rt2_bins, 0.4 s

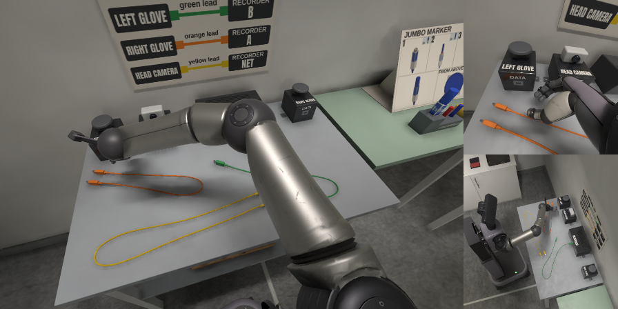R 633 89 82, 23 53 -82, 78 -60 -17, 23, tips 12 21 105, 19 57 105, 5 57 105, -8 34 55. Base. Head -26 50. Camera 121 -35 569, 58 -29 -76, -44 -90 0

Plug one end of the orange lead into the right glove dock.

0 133 150 121 106 122 148 181 128 128 128 128 128 128 128 128 128 128 128 128 128 128 128 128 128
